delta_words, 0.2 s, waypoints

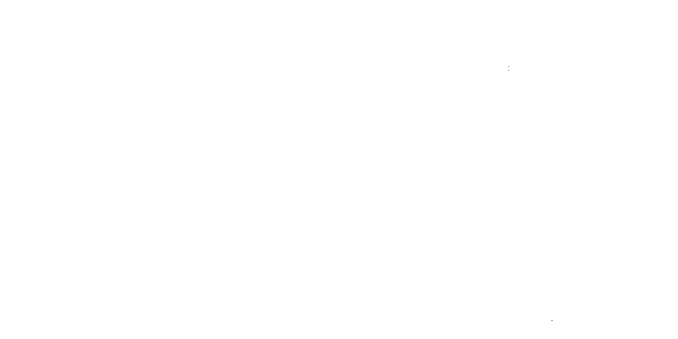R 161 843 583, 53 84 16, -68 30 67, 0, tips 0 0 146, 18 11 109, -18 11 108, -18 -11 108. L -179 869 812, 0 100 0, 90 0 -44, 126, tips 18 74 147, 18 -74 147, -18 -74 147, -18 74 147. Camera 1329, 0 73 68, 100 0 0

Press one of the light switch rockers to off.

R right 30 away 30 tipaway 6 cw 6 tipright 13i500500500m500500500r500500500 L down 1
